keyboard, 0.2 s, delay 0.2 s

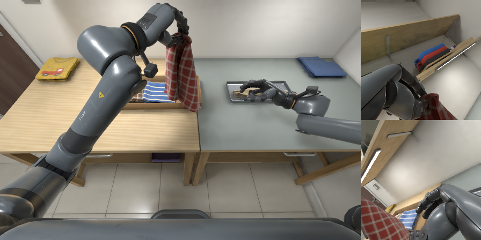R 255 422 430, -97 21 -9, -9 0 100, 34, tips 17 22 124, 26 72 125, 6 72 125, -13 40 67. L 0 210 438, 48 65 59, -40 76 -51, 0, tips 17 -43 121, 25 -60 125, 6 -59 125, -14 -42 57. Base. Head 0 54. Camera 602, 0 81 58, 100 0 0

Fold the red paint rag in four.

R> a3 f2 w1 L> a1 r4 w1 k1 q5 l1
